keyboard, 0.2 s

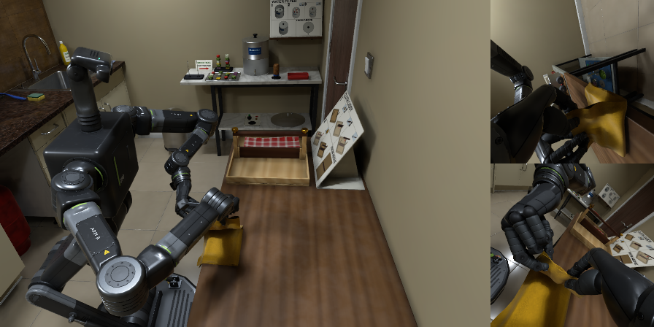R -104 747 835, 1 99 16, 9 -16 98, 0, tips 15 39 126, 24 49 125, 7 51 127, -10 43 56, -22 42 51. L -173 744 839, 78 49 -38, 49 -12 86, 0, tips 15 -38 124, 24 -53 125, 6 -53 125, -10 -42 59, -21 -41 53. Base. Camera 833, -2 54 84, 100 4 0

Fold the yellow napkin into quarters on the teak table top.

R> a2 f5 s13 i5 L> a1 f5 s12 i4 e3 l2
